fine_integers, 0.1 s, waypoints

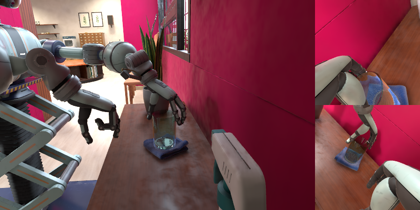R 488 -365 746, 0 0 -100, 94 34 1, 33, tips 15 14 125, 15 80 126, 6 43 74, -10 40 66. L 661 -204 720, -1 0 -100, -89 46 1, 96, tips 15 12 123, 21 -102 125, 4 -105 126, -13 -105 122. Camera 616 -838 974, 3 95 -31, 100 -5 -4
48767,-36487,74641,18103,25652,79,3254,1470,1399,12455,1521,7967,12561,620,4339,7412,-989,4003,6573,66084,-20398,71954,16280,-26822,-106,9600,1463,1239,12292,2108,-10232,12536,364,-10506,12550,-1291,-10471,12183

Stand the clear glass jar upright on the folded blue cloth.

48711,-36516,74608,18109,25649,79,3309,1471,1350,12487,1450,8023,12536,622,4360,7476,-1023,4003,6539,66100,-20420,76868,16276,-26830,-90,8843,1494,551,12468,2105,-10157,12558,364,-10255,12551,-1283,-10437,12177
